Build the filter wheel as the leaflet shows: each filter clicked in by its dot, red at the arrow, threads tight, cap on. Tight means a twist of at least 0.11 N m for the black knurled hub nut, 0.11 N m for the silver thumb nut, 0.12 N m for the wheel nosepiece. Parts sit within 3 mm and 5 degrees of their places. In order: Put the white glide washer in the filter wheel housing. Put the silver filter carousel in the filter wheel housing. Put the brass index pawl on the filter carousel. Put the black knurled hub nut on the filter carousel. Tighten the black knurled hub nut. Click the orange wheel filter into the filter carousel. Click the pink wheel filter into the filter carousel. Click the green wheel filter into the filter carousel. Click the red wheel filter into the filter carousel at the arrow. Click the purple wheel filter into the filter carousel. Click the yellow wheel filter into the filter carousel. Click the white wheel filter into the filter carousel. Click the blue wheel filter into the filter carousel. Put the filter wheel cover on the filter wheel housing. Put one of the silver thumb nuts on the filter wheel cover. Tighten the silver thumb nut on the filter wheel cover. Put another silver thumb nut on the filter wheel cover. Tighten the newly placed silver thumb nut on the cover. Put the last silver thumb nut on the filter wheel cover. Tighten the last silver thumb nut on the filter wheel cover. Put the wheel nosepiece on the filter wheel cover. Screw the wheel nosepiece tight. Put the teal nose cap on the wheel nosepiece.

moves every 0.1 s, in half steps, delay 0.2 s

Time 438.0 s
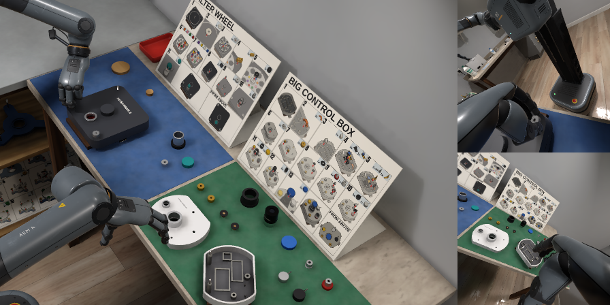C545 R470771452501600499594500534096t517487622i529606623m506607625r482607621e389729377 L406813603501600501519499598011t517466623i525438624m506439624r487458557e340724604

L504500499501586502500
L503502497500586500500e532506489
L501502498500588500500e516510500
L501500498502586499500e508508500
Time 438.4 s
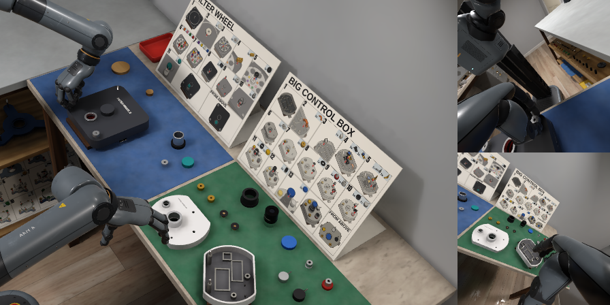C545 R470772452501600499594500534096t517487622i529606623m506607625r482607621e389729377 L407813602502600500574499567011t517466623i525438624m506439624r487458557e352724600

L501500496502576499500e504502499
L501500498500562500500e502500499
L501502498501544502500e502500499
L501502498501528502500
